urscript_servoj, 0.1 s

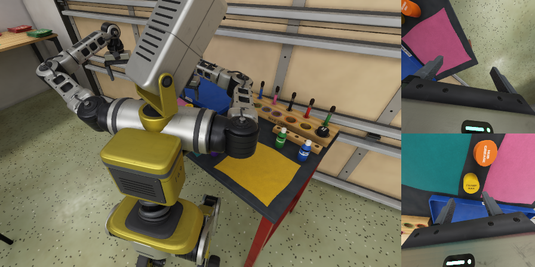R joints 87 -4 -80 67 73 -96 73, 497 75 110, 17 -2 -99, 8 100 0, 63. L joints 112 68 -92 93 -80 108 -132, 426 385 222, 0 0 -100, -36 93 0, 110. Torso joints 257. Base. Camera -349 -238 648, 72 22 -66, 27 -96 -3
servoj([1.5113, -0.0652, -1.3903, 1.1685, 1.2791, -1.6706, 1.2760]) # right
rq_move(109) # right
servoj([1.9499, 1.1794, -1.5989, 1.6212, -1.4049, 1.8819, -2.3040]) # left
rq_move(0) # left
set_torso([0.257])
set_base([0.000, 0.000, 0.0000])

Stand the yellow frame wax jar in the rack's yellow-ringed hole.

servoj([1.4685, -0.0977, -1.4186, 1.1340, 1.2412, -1.6262, 1.2723]) # right
set_base([0.000, 0.000, 0.0002])
